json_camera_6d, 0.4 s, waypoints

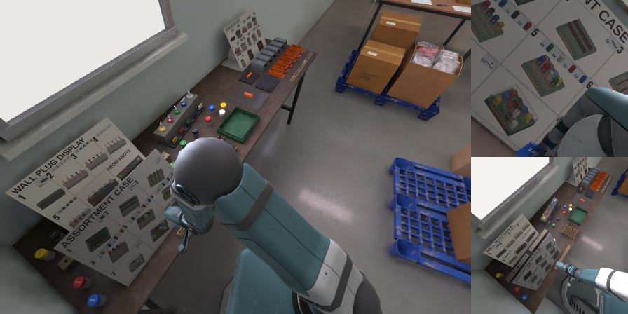R -221 252 810, -8 53 84, -83 -50 23, 0, tips 15 38 125, 17 51 126, 7 44 67. Base. Camera 910, 0 -58 -82
{"arm": {"position": [-0.221, 0.252, 0.810], "rotation": [-0.549, 0.682, -0.484, -0.832, -0.504, 0.233], "gripper": 0.000, "thumb": [0.015, 0.038, 0.125], "index": [0.017, 0.051, 0.126], "middle": [0.007, 0.044, 0.067]}, "base": [0.000, 0.000, 0.000]}

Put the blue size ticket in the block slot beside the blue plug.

{"arm": {"position": [-0.221, 0.237, 0.789], "rotation": [-0.549, 0.682, -0.483, -0.831, -0.504, 0.235], "gripper": 0.000, "thumb": [0.015, 0.046, 0.123], "index": [0.018, 0.045, 0.124], "middle": [0.006, 0.044, 0.067]}, "base": [-0.001, 0.000, 0.000]}
